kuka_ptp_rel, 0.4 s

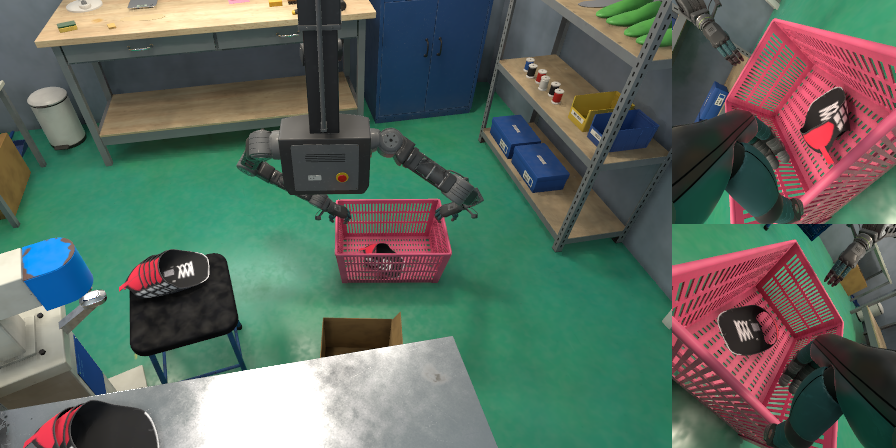R joints -46 54 15 74 -64 60 27, 197 -581 301, 34 -7 -94, 1 100 -8, 46, tips 15 16 124, 21 78 125, 4 77 125, -12 78 121. L joints 43 24 -119 109 -7 -47 30, 199 -42 301, 34 6 -94, 2 100 7, 44, tips 15 -18 124, 21 -77 125, 4 -77 125, -12 -78 122. Torso joints 5. Base. Camera -1478 -58 1937, 71 1 -70, 0 -100 -2

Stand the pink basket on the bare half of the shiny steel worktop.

R: PTP_REL {A1 14.11, A2 -3.98, A3 -9.82, A4 -13.13, A5 -2.28, A6 1.12, A7 -5.56}
R: GRIP(33.7)
R: SET_thumb({thumb_x 0.2, thumb_y 5.7, thumb_z 0.1})
R: SET_index({index_x -0.1, index_y -5.8, index_z 0.0})
R: SET_middle({middle_x 0.0, middle_y -7.1, middle_z 0.0})
R: SET_ring({ring_x 0.0, ring_y -7.0, ring_z 0.1})
L: PTP_REL {A1 -4.57, A2 -2.28, A3 0.32, A4 -11.03, A5 -5.79, A6 6.58, A7 3.52}
L: GRIP(33.8)
L: SET_thumb({thumb_x 0.2, thumb_y -4.3, thumb_z 0.1})
L: SET_index({index_x -0.1, index_y 6.2, index_z 0.0})
L: SET_middle({middle_x 0.1, middle_y 6.4, middle_z 0.0})
L: SET_ring({ring_x 0.0, ring_y 6.9, ring_z 0.1})
